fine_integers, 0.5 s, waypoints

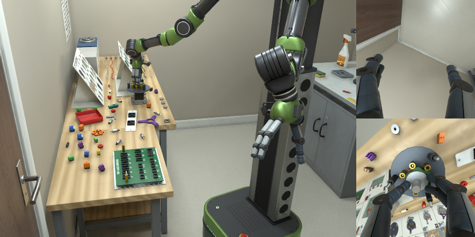R 434 -667 937, -1 -2 -100, 65 76 -2, 30, tips 0 -19 148, 12 30 148, -12 26 144. L 531 687 1184, 33 34 -88, -94 6 -33, 126, tips 0 75 145, 12 -74 147, -12 -74 147. Base. Camera 1101 1258 1654, -40 -81 -43, -90 44 1
43412,-66664,93677,-10838,-29477,278,3039,0,-1933,14809,1151,3046,14813,-1152,2586,14373,53144,68691,118362,-18667,18696,98,12610,0,7519,14543,1152,-7409,14653,-1151,-7409,14653,0,0,0

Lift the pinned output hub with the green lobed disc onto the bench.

43213,-66576,93073,-10819,-29457,264,1809,0,-1567,14896,1152,2759,14809,-1151,1114,14126,53165,68610,118409,-18656,18693,120,12610,0,7519,14543,1152,-7410,14652,-1152,-7410,14652,-3,-1,-2
